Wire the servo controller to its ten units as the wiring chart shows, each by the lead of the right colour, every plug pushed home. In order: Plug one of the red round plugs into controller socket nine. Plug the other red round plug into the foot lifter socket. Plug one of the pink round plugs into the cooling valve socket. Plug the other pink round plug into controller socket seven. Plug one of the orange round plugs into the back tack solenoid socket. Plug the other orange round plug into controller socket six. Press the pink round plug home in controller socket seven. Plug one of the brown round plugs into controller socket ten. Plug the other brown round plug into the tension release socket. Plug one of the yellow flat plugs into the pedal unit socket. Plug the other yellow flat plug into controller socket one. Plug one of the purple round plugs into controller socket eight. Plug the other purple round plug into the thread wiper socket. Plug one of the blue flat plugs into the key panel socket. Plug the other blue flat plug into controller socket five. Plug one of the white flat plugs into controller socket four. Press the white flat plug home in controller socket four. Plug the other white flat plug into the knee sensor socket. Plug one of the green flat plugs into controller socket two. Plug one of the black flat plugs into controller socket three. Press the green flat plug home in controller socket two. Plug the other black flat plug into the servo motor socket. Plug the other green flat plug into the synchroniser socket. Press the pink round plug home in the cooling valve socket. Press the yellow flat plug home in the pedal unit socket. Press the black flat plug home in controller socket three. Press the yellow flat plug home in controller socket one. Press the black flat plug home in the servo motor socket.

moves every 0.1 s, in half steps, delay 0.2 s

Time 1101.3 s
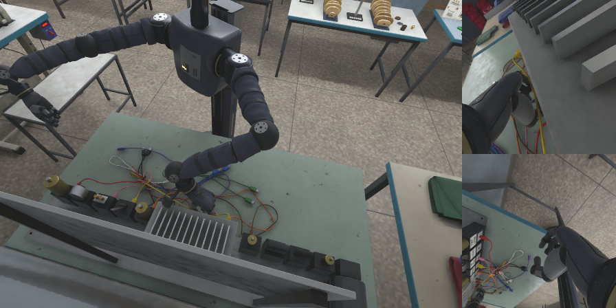C555 R331676407584534458469594515011t518529607i518565608m506543574r490541566l478540559e355634481 L484705321494598480404500529000t519464606i518443608m506455562r490458556l478459551e533630360

hold
hold
hold
L500500497
L500500497503500500500
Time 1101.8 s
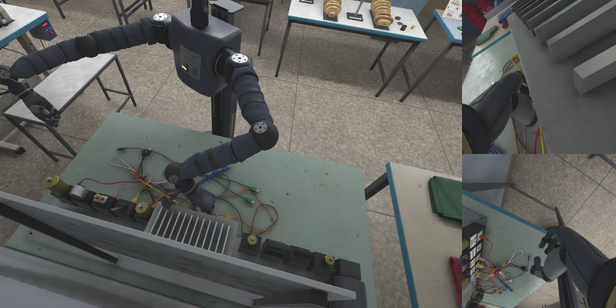C555 R331676407584534458469594515011t518529607i518565608m506543574r490541566l478540559e355634481 L484705320494598480404500529000t519464606i518443608m506455562r490458556l478459551e533630360

L500500497
hold
L499500496
L497500494
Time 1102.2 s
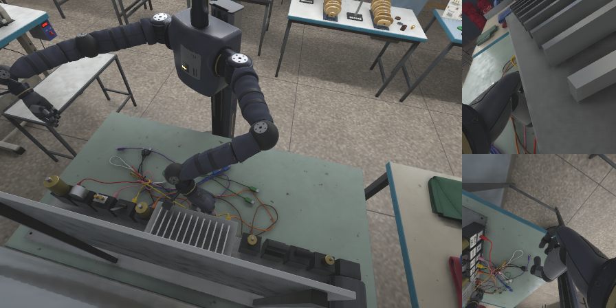C555 R331676407584534458469594515011t518529607i518565608m506543574r490541566l478540559e355634481 L485705320494598481404500529000t518464606i518443608m506455562r490458556l478459551e533630360

L497500494
L500500500
hold
hold
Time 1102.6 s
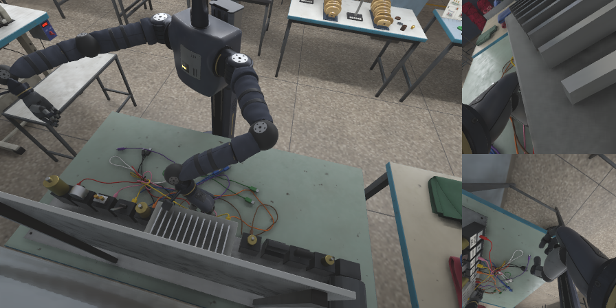C555 R331676407584534458469594515011t518529607i518565608m506543574r490541566l478540559e355634481 L485705320494598481404500529000t518464606i518443608m506455562r490458556l478459551e533630360

hold
hold
hold
L499500499
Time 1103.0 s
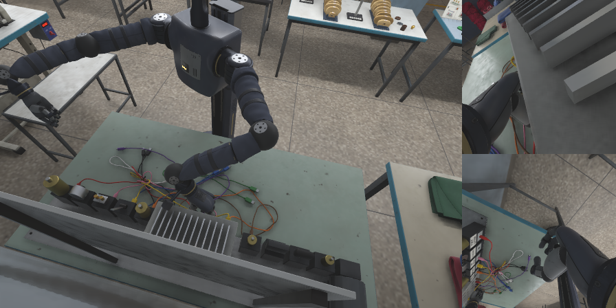C555 R331676407584534458469594515011t518529607i518565608m506543574r490541566l478540559e355634481 L485705320494598481404500529000t518464606i518443608m506455562r490458556l478459551e533630360

L497500494
L496500493
L496500490
L496500490
L496500490
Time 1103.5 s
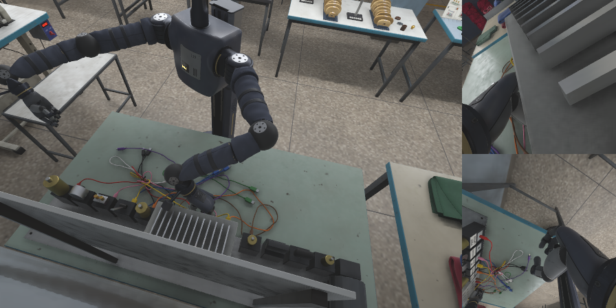C555 R331676407584534458469594515011t518529607i518565608m506543574r490541566l478540559e355634481 L484705319494598481404500529000t518464606i518443608m506455562r490458556l478459551e532630360

L494500489
L496502487
L496502487
hold
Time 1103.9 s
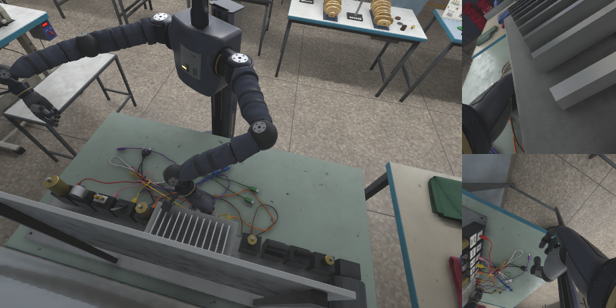C555 R331675407584534458469594515011t518529607i518565608m506543574r490541566l478540559e355634481 L484705319494598481404500529000t517463606i518443608m506455562r490458556l478459551e532630360

L494500489
L493500487
hold
hold
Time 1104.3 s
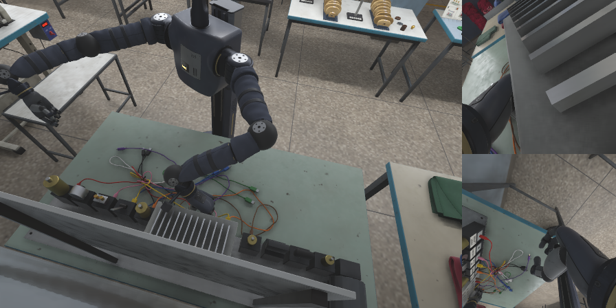C555 R331675407584534458469594515011t518529607i518565608m506543574r490541566l478540559e355634481 L484705318494598481404500528000t516463606i518443608m506455562r490458556l478459551e532630360

L494502489
L494502489
L494500489
L494500489
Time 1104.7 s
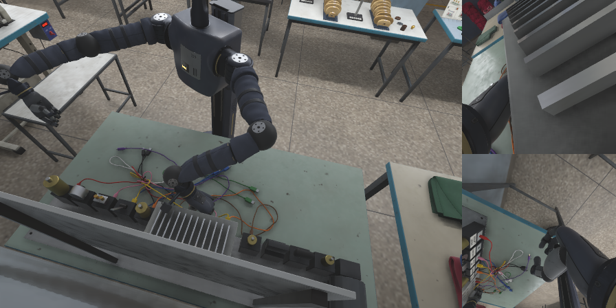C555 R331675407584534458469594515011t518529607i518565608m506543574r490541566l478540559e355634481 L484705317494598481404500528000t516463606i518443608m506455562r490458556l478459551e531630360

L494502489
L494502489
hold
L494500486
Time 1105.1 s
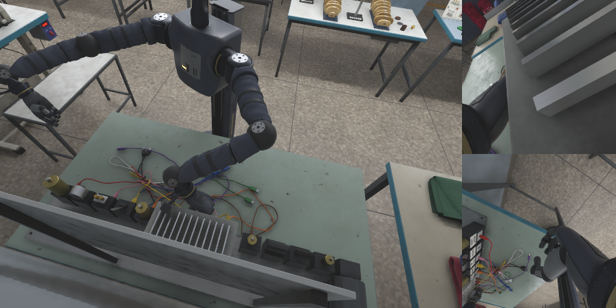C555 R331675407584534458469594515011t518529607i518565608m506543574r490541566l478540559e355634481 L484705317494598481404500528000t516463606i518443608m506455562r490458556l478459551e531630360

hold
hold
L494500489
L496500493
L497500497
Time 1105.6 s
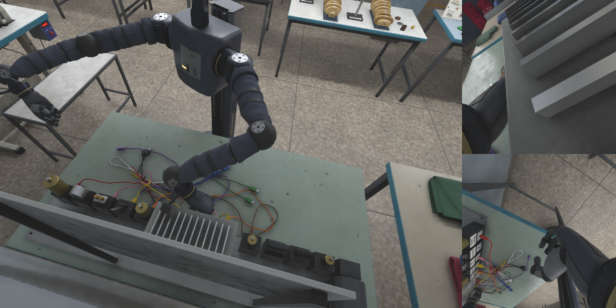C555 R331675407584534458469594515011t518529607i518565608m506543574r490541566l478540559e355634481 L484705317494598481404500528000t516463606i518443608m506455562r490458556l478459551e531630360

L499500501
L500500506
L500500508
L500500508
